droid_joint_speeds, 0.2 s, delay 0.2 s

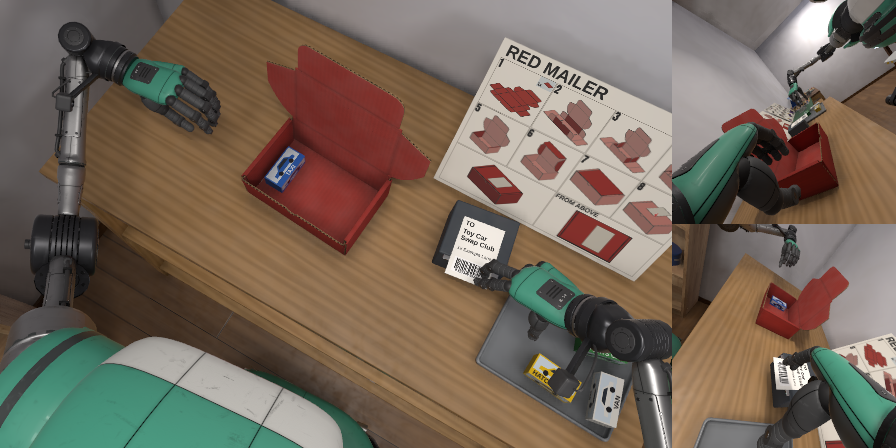R joints 86 82 -70 111 117 -63 -42, 470 -262 142, 1 7 -100, 42 91 7, 96, tips 15 -11 123, 24 104 125, 6 105 126, -10 40 66, -22 39 59. L joints 55 38 4 59 104 -114 -76, 530 336 151, 2 -59 -81, -3 81 -59, 44, tips 15 -18 124, 21 -76 125, 4 -77 126, -13 -77 121, -27 -79 109. Torso joints 182. Base. Camera 200 -77 960, 31 13 -94, 43 -90 2

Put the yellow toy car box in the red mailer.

[-0.23, 0.29, -0.04, -0.30, 0.32, -0.30, -0.94, 0.00, 0.000, 0.000, 0.000, 0.000, 0.000, 0.000, 0.000, 0.000, 0.000, 0.000, 0.000, 0.000, 0.000, 0.000, 0.000, 0.01, 0.00, 0.00, -0.01, 0.00, 0.00, 0.00, 0.54, 0.000, 0.000, 0.000, 0.000, 0.000, 0.000, 0.000, 0.000, 0.000, 0.000, 0.000, 0.000, 0.000, 0.000, 0.000, 0.000, 0.000, 0.000, 0.00]
